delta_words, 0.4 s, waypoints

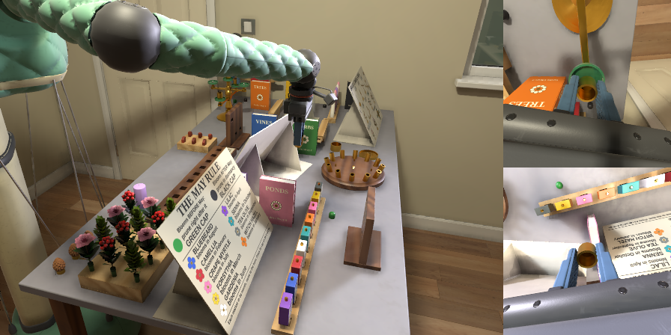R 137 453 1029, 0 100 0, -29 0 -96, 27. L -84 582 2101, 0 100 0, -83 0 56, 26. Base. Camera 750, 0 47 88, 100 0 0

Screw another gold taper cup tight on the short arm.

R right 0 tipaway 0 close 10 L right 2 up 1 cw 52 close 9 B500500500
